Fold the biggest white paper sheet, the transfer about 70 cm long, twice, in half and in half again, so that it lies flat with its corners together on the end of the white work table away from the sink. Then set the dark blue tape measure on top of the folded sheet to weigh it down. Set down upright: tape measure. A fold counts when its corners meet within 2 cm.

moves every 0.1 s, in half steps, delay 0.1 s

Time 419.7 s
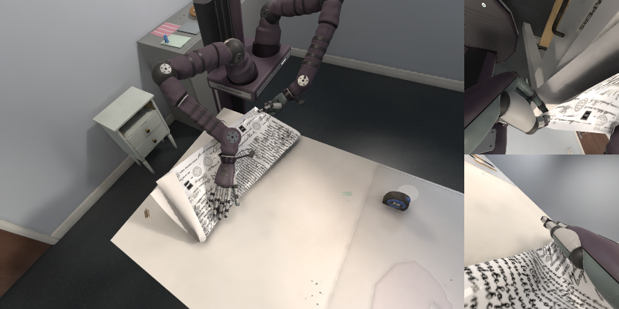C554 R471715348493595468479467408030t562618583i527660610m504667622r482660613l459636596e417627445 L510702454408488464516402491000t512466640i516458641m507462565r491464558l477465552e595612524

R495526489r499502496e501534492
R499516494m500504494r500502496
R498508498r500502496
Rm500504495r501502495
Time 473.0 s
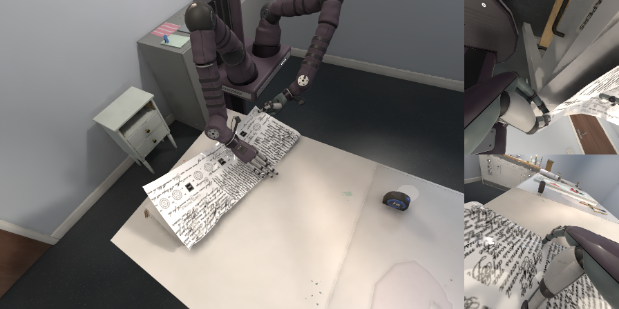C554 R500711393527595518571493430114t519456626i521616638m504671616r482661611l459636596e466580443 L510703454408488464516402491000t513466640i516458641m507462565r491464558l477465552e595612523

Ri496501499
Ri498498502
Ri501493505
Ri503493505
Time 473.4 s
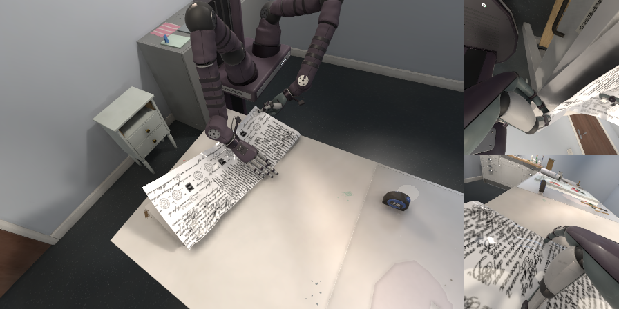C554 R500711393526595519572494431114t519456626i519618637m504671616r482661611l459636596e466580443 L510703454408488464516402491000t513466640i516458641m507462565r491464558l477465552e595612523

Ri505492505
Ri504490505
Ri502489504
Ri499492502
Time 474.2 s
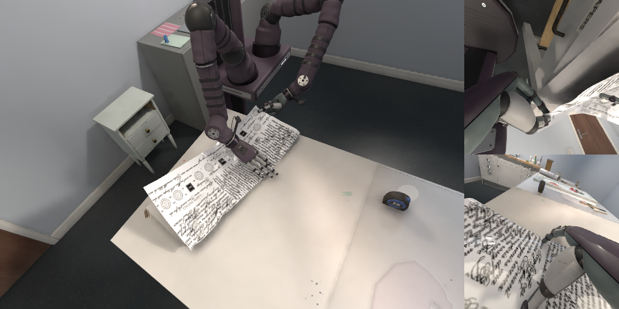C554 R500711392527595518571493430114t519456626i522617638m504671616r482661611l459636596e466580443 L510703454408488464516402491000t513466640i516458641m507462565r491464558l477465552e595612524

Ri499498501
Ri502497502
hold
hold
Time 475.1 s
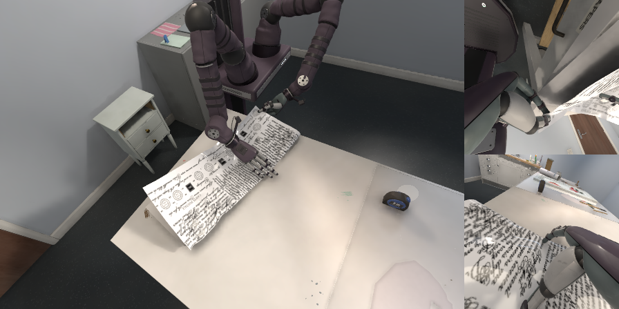C554 R500711392527595518571493430114t520456626i522618638m504671616r482661611l459636596e466580443 L510703454408488464516402491000t513466640i516458641m507462565r491464558l477465552e595612523

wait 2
Lt503491497i501507496m500501501l500500501
Lt503501499i500494499m500500504r500502504l501502504
Lt503514500i499480500m500504508r500502506l501502505
Lt503519500i499475500m500502512r500504509l501503508
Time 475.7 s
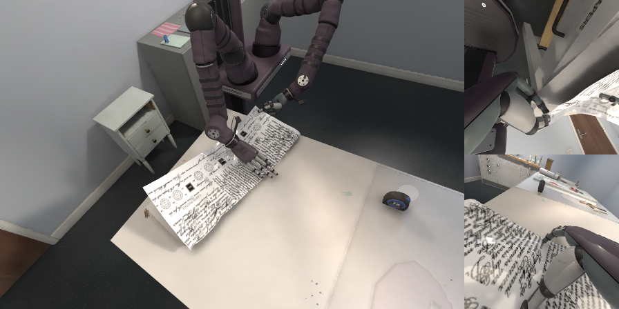C554 R500711392527595518571493430114t520456626i522618638m504671616r482661611l459636596e466580443 L510703454408488464516402491000t513468640i516454641m507463568r491465560l477466554e595612523

Lt501517500i499479500r500503508l500502507
Lt500508499i500491499m500499506r500501506
Li500498500
hold
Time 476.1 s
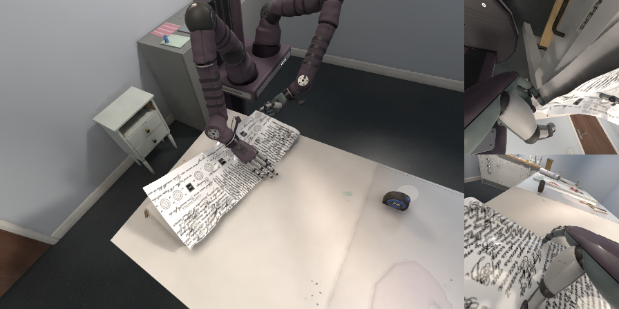C554 R500711392527595518571493430114t520456626i522618638m504671616r482661611l459636596e466580443 L510702454408488464516402491023t515485639i515431640m507465580r491468570l478469562e595612524

hold
L501500504
L509500507
L522498517
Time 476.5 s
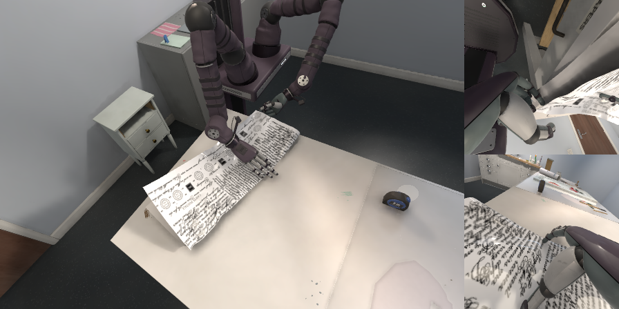C554 R500711392527595518571493430114t520456626i522618638m504671616r482661611l459636596e466580443 L511703455408488464516402491023t515486639i515431641m507465580r491468570l478469562e595612524

L539498525502500502500
L553500531
L564500536503498506500e538504539
L568498539507498511500
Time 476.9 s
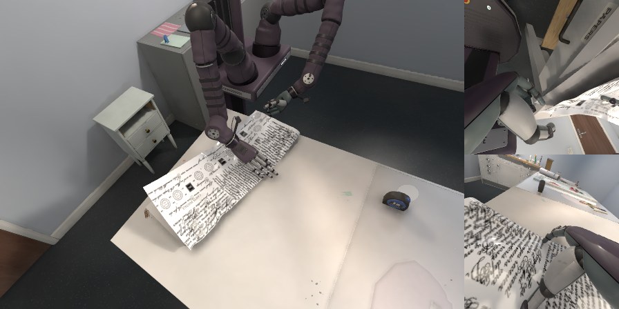C554 R500711392527595518571493430114t520456626i522618638m504671616r482661611l459636596e466580443 L519703459408487463517402490023t515486639i515431641m507465580r491468570l478469562e599611529

L570496541510498515500
L568496539512498520500
L562496534512496520500
L557496529512496520500
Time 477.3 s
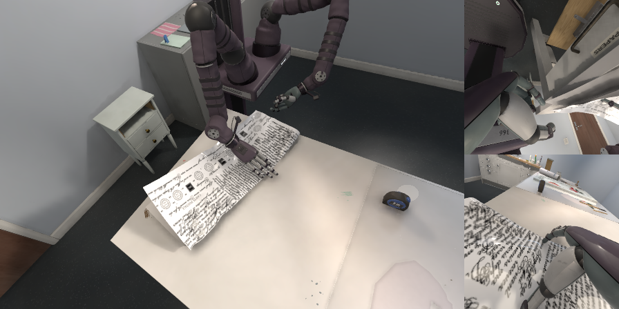C554 R500711392527595518571493430114t520456626i522618638m504671616r482661611l459636596e466580443 L530702465410482461526405484023t515486639i515431641m507465580r491468570l478469562e604612534

L543496523508498515500
hold
hold
L500498502500500500500
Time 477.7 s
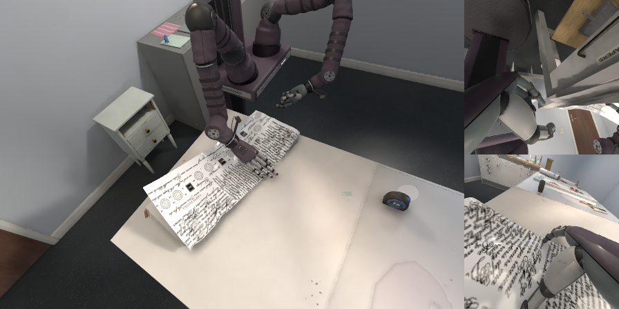C554 R500711392527595518571493430114t520456626i522618638m504671616r482661611l459636596e466580443 L537701468412476458534408480023t515486639i515431641m507465580r491468570l478469562e608615539

hold
hold
R504506502 L504500502503500504500t500510501i500489500
R508506501500502502500 L508500503505498511500t500513501i500487500
R514506498502506502500 L514502504508498515500t500511500
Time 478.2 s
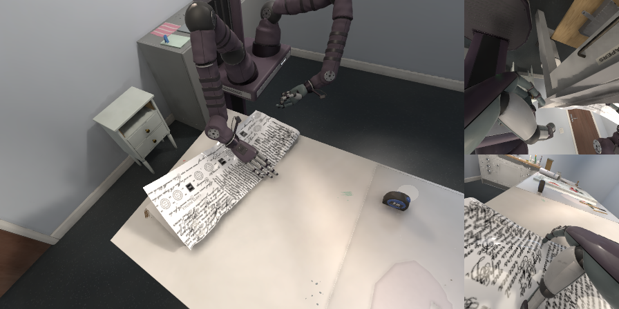C554 R500711392527595518571493430114t520456626i522618638m504671616r482661611l459636596e466580443 L537701468412476458534408480026t515488639i515429641m507465580r491468570l478469562e608615539

R516506498502506502500 L516502504508498517500
R519506496502508500500 L516502504510498517500
R519506496502508500500 L516502504510498519500
R521506495502508502500 L518504504509498521500
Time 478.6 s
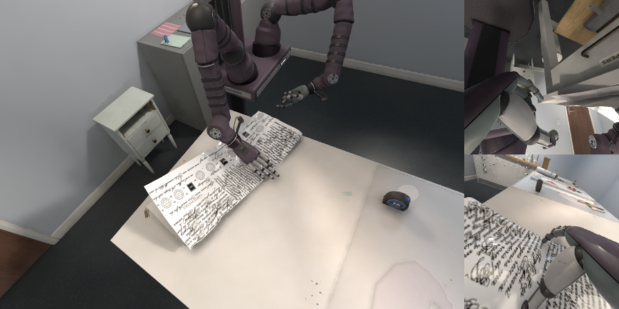C554 R502711391527595517568493427114t519456626i523617639m504671616r482661611l459636596e467580442 L540701468416470455543413476042t515498639i515418641m507465580r491468570l478469562e610619539

R521506495500508502500 L520504504509498521500
R521506491500510502500 L520504502511498524500
R521506491500510502500 L522502503513498524500
R522506489502512502500 L522502503513498526500
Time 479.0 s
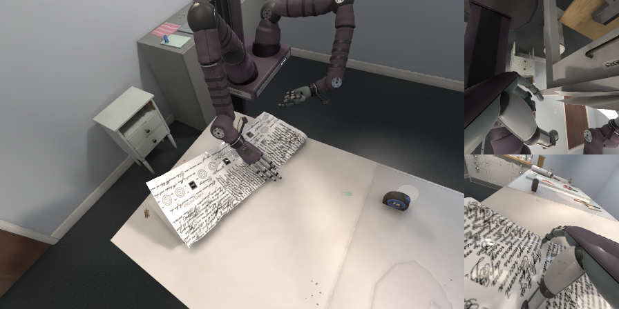C554 R506711389528595516564493424114t519456626i523617639m504671616r482661611l459636596e468580442 L543702468421463452555421471042t515498639i515418641m507465580r491468570l478469562e612626540

R522506489502512502500 L522502501513498526500
R522506485502512500500 L520502500513498526500
R522506483500512500500 L518504500513496526500
R520506482500514502500 L518504500515496528500
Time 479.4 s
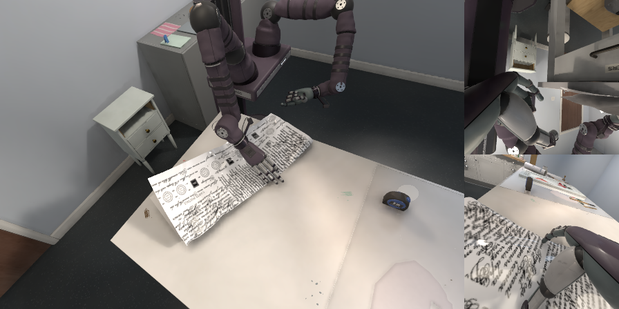C554 R510711386529595514559494419114t519456626i523617639m504671616r482661611l459636596e470580442 L548702468428455448566434465042t515498639i515418641m507465580r491468570l478469562e614633541

R518508482500514502500 L518504502515496528500
R519508480502514502500 L520502502514498530500
R517508480502514502500 L520502500514498530500e510550513
R517508480502516502500 L522502499516496530500
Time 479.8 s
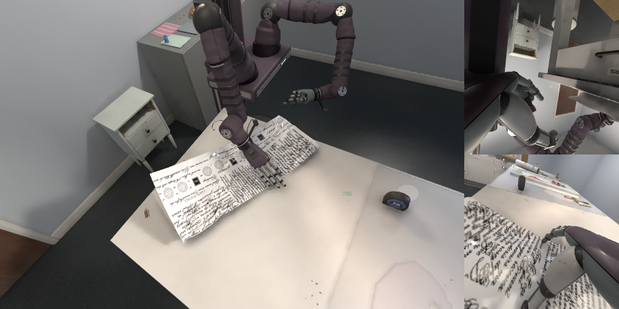C554 R513711382530595511551493414114t519456626i524617639m504671616r482661611l459636596e473580440 L552702468438448441578452461042t515498639i515418641m507465580r491468570l478469562e616643542

R517508480502516502500 L522502499516496530500
R519508480502516502500 L520502498516496532500
R518508482502516502500 L518502498516496532500
R520508484502516502500 L518504498516496532500
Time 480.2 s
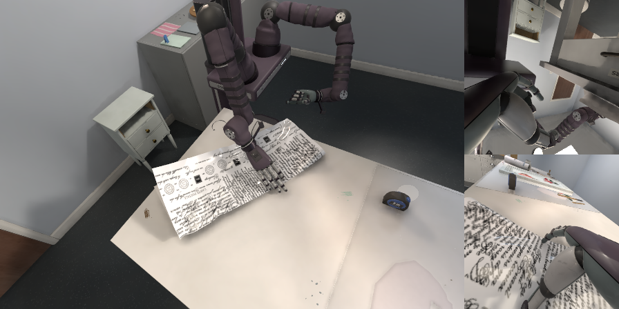C554 R516711378531595509544493411114t519456626i524617639m504671616r482661611l459636596e476581440 L556702467449444435586469459042t515498639i515418641m507465580r491468570l478469562e617649544

R520506484502516502500 L521502496516496532500
R520506484502516502500 L521502495516496532500
R520508486502516502500 L521500493516496532500
R520508488502516502500 L519500492516498532500
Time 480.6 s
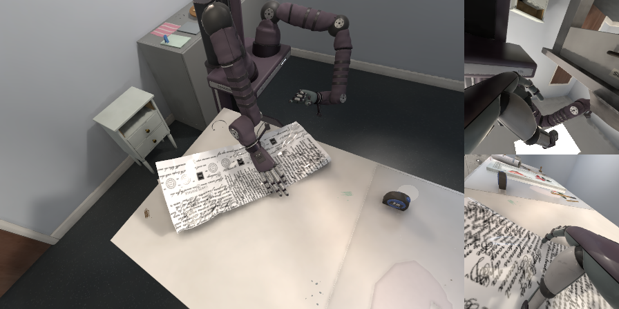C554 R520711374532595506536494407114t518456626i523617639m504671616r482661611l459636596e480581439 L561703465462442428591491459042t515498639i515418641m507465580r491468570l478469562e617656546

R521508491502516500500 L519500490518496534500
R521508491502516500500 L519502490516496534500
R523508495502516502500 L517504490514496534500
R523510495502516502500 L517504490512496536500
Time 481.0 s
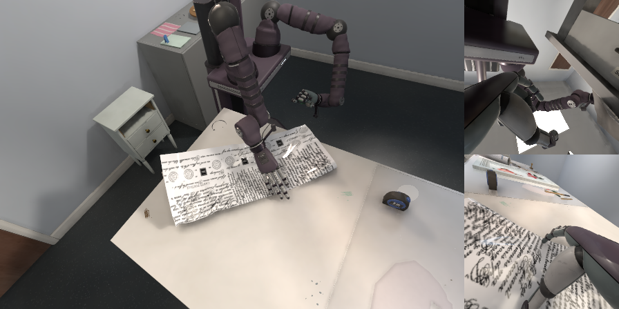C554 R523711372533594503527493404114t518456626i523617639m504671616r482661611l459636596e485581439 L565703463475444421591514461042t515498639i515418641m507465580r491468570l478469562e617662548

R525510497502516502500 L515502490512496536500
R524510499502516502500 L515500490512496536500
R524508501502516502500 L517500490512496534500
R526508503502516502500 L518502488512496534500
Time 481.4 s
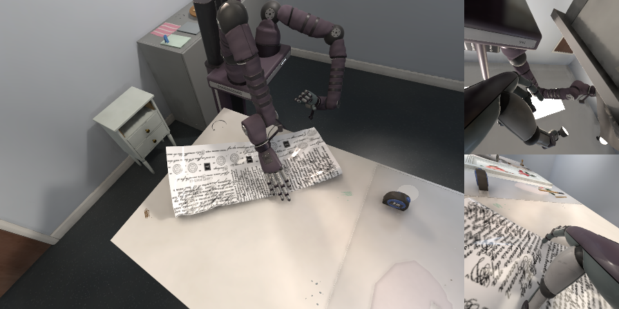C554 R527711370532595499517494402114t518456626i523617639m504671616r482661611l459636596e492581439 L569704461489446417586537465042t515498639i515418641m507465580r491468570l478469562e616670550

R526506505502516500500 L518502488512496534500
R526506505502514500500 L518500488512496534500
R524506505502514500500 L518500488512496534500
R523508507502514502500 L515500490512496534500
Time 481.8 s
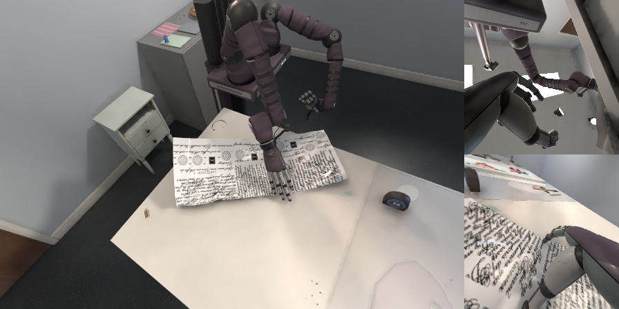C554 R531711370532595496506494400114t518456626i522617638m504671616r482661611l459636596e501581441 L573705458503452412576559471042t515498639i515418641m507465580r491468570l478469562e614676553

R523508509502514502500 L515502490512496532500
R523508509502514502500 L513502490510496531500
R521508509502514500500 L516502488510496530500
R521508509502512500500 L516502488510496530500
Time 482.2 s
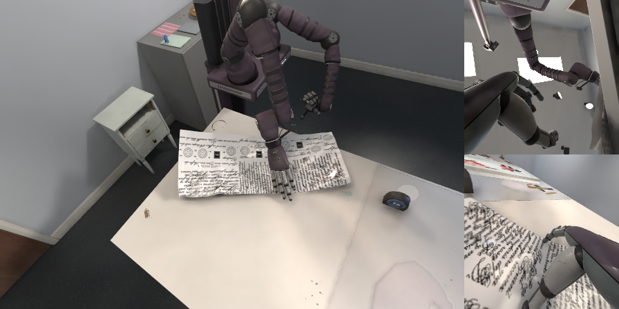C554 R535711370531595493497494400114t517456626i522618638m504671616r482661611l459636596e509581444 L577706455514461409563574477042t515498639i515418641m507465580r491468570l478469562e614680556

R519508510502512500500 L515502490510496530500
R519508510502512500500 L515502490510496530500
R519508508500512500500 L513500490511496528500
R517508508500510502500 L513500490509496527500
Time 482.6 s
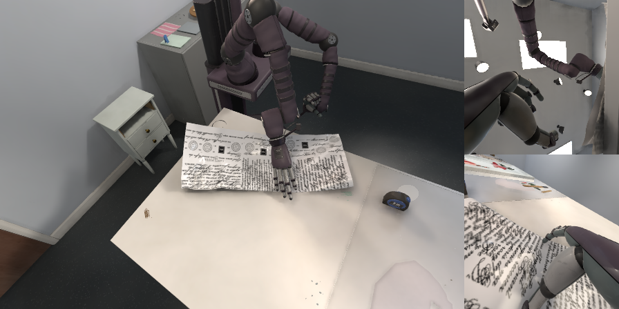C554 R538711371531595491489494401114t517456627i522618638m504671616r482661611l459636596e516582447 L580707453522470407549586484042t515498639i515418641m507465580r491468570l478469562e613683558

R515508508502510502500 L513500490509496525500
R513508506502510502500 L513500490509498525500
R513508506500510500500 L515498490509498523500
R511508505500510500500 L513500490507498523500
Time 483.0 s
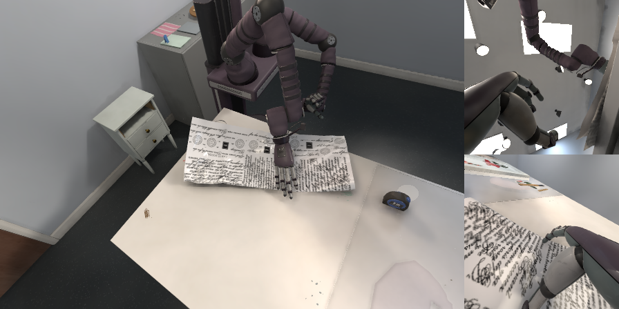C554 R540711372530595489484494402114t517456627i522618638m504671616r482661611l459636596e521583449 L583707451527478406536593489042t515498639i515418641m507465580r491468570l478469562e613684560

R511508505500508500500 L513500490507498521500
R509508505500508500500 L511500491507498521500
R509506505500508500500 L511500491508498519500
R509506505500508500500 L509498491506498517500
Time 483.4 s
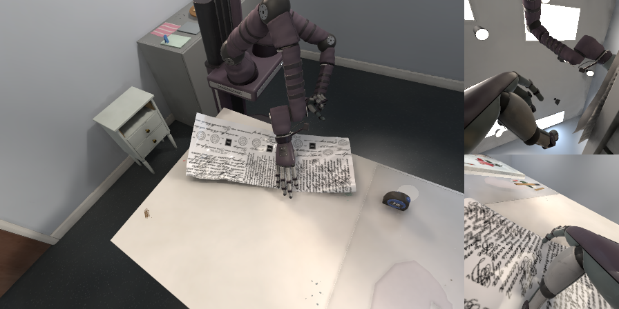C554 R541711372530595487479494403114t517456626i522618638m504671616r482661611l459636596e526584451 L586708449531487406523597494042t515498639i515418641m507465580r491468570l478469562e613686562

L507498493504498515500
R505506505 L504498497503498510500
R503506504500502500500
hold
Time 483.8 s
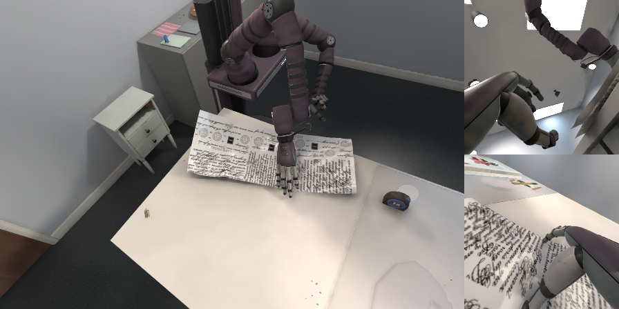C554 R542711372529595486475494403114t517456626i522618638m504671616r482661611l459636596e529585453 L587708447533493406514599497042t515498639i515418641m507465580r491468570l478469562e612687563

hold
hold
hold
hold
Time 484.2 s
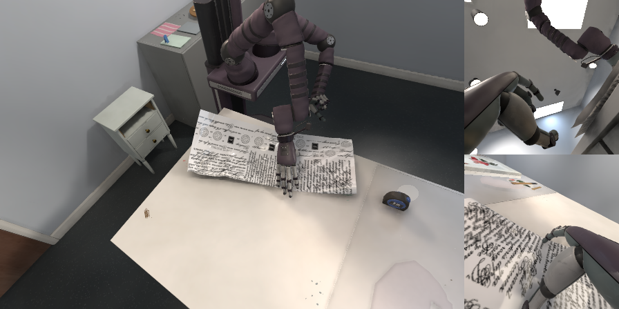C554 R542711372529595486475494403114t517456626i522618638m504671616r482661611l459636596e529585454 L588708447533493406513599498042t515498639i515418641m507465580r491468570l478469562e612687563

R503508506 L501500488t500507500i500492500
R505508509 L503500474t500515500i500484500
R507508511 L505500460i500486500
R508508513 L508500453
R508508513 L509500447502500502500
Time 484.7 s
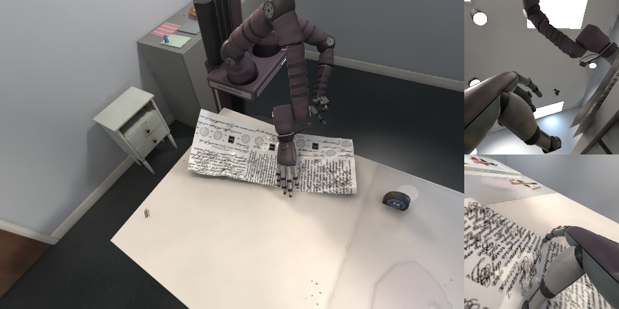C554 R543711372529595486475494403114t518456627i522618638m504671616r482661611l459636596e530585454 L588708444533493406513599497062t515511640i515404641m507465580r491468570l478469562e611687561

R506506513 L511502441
R505506511 L512500437
L514500433
L514498433
